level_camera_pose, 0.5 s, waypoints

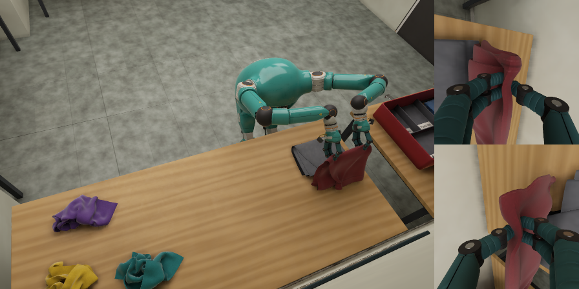R 676 1124 693, 29 70 -65, -28 71 65, 3, tips 0 4 142, 12 24 145, -12 24 145. L 840 1122 765, 28 71 -65, 28 -71 -65, 2, tips 0 9 143, 12 -10 145, -12 -9 145. Base. Camera 2130, 7 83 55, 100 -8 0
R669781423529570435472571565003t500500500i500500500m500500500 L710781441528571435528429435002t500500500i500500500m500500500 B500500500

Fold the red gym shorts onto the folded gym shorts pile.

R665789433528570435472571565000t500521485i500481494m500481493 L706788451528571435528429435000t500478488i500519491m500518491
